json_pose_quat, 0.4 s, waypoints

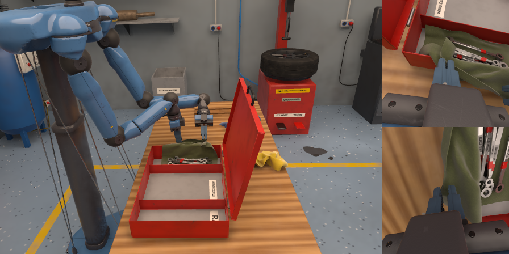R 418 38 92, 11 2 -99, 0 -100 -2, 12. L 550 15 108, 0 -79 -62, -100 0 0, 2. Base. Camera 547 -1281 834, -4 89 -45, 100 3 -4
{"right": {"position": [0.418, 0.038, 0.092], "rotation": [0.008, -0.999, 0.002, -0.054], "gripper": 0.012}, "left": {"position": [0.550, 0.015, 0.108], "rotation": [0.311, 0.635, -0.636, 0.308], "gripper": 0.002}, "base": [0.000, 0.000, 0.000]}

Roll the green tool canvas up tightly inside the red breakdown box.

{"right": {"position": [0.404, 0.048, 0.119], "rotation": [0.042, -0.995, 0.004, -0.094]}, "left": {"gripper": 0.000}}
